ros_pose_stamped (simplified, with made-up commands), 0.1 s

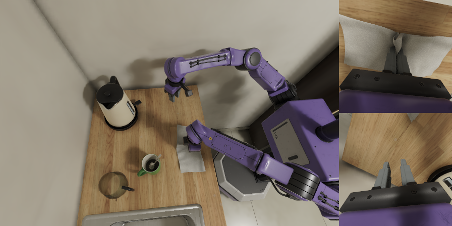R 619 -280 1033, 0 0 -100, 71 71 0, 26. L 557 -51 924, 0 0 -100, 4 100 0, 6. Camera 686 167 1724, -4 -46 -89, -100 9 0
right_pose: {position: {x: 0.6189, y: -0.2803, z: 1.0331}, orientation: {x: 0.383, y: 0.924, z: 0.001, w: 0.001}}
right_gripper: {position: 0.0262}
left_pose: {position: {x: 0.5568, y: -0.0506, z: 0.9243}, orientation: {x: 0.020, y: 1.000, z: -0.002, w: 0.000}}
left_gripper: {position: 0.0065}

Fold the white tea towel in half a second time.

right_pose: {position: {x: 0.6198, y: -0.2804, z: 1.0325}, orientation: {x: 0.384, y: 0.924, z: 0.001, w: 0.001}}
left_pose: {position: {x: 0.5622, y: -0.0516, z: 0.9211}, orientation: {x: 0.021, y: 1.000, z: -0.001, w: 0.000}}
